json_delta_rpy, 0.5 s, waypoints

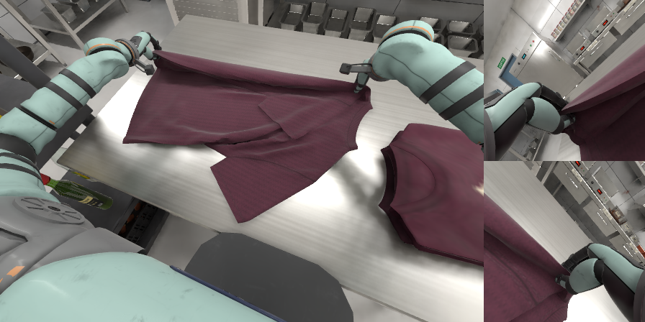R 667 -82 31, -1 0 -100, 100 0 -1, 0, tips 13 37 102, 17 49 105, 5 48 105. L 608 530 63, 48 10 -87, -85 -18 -49, 0, tips 16 -34 103, 19 -47 105, 8 -45 105. Base. Head 22 52. Camera 167 30 455, 39 23 -89, 37 -93 -8

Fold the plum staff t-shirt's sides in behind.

{"right": {"position": {"x": 14.2, "y": 0.4, "z": -5.2}, "rotation": {"roll": -0.1, "pitch": 2.2, "yaw": 0.0}, "thumb": {"thumb_x": 3.9, "thumb_y": 26.1, "thumb_z": -15.7}, "index": {"index_x": -0.2, "index_y": -22.0, "index_z": -11.4}, "middle": {"middle_x": -0.7, "middle_y": -10.9, "middle_z": -5.6}}, "left": {"position": {"x": -8.5, "y": -1.5, "z": -20.9}, "rotation": {"roll": -2.0, "pitch": 9.0, "yaw": -1.4}, "grip": 0.01, "thumb": {"thumb_x": 1.8, "thumb_y": -28.4, "thumb_z": -16.4}, "index": {"index_x": -3.0, "index_y": 20.8, "index_z": -11.2}, "middle": {"middle_x": -3.3, "middle_y": 10.7, "middle_z": -5.6}}, "base": {"forward": 0.5, "left": 0.0, "turn_left": 0.0}}
